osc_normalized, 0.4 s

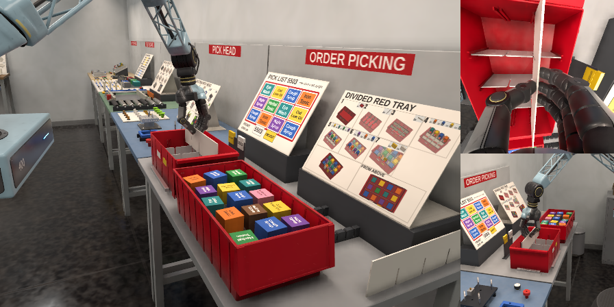R 617 566 178, 14 -1 -99, 98 16 14, 0, tips 0 -12 175, 30 8 178, 0 8 178, -30 8 178. Base. Camera 380 -726 508, 27 91 -31, 96 -28 2

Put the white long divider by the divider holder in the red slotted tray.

[0.007, 0.000, -0.295, 0.000, 0.000, 0.000, 1.00, 0.000, 0.000, 0.000, 0.000, 0.000, 0.000, 0.000, 0.000, 0.000, 0.000, 0.000, 0.000, 0.000, 0.000, 0.000]
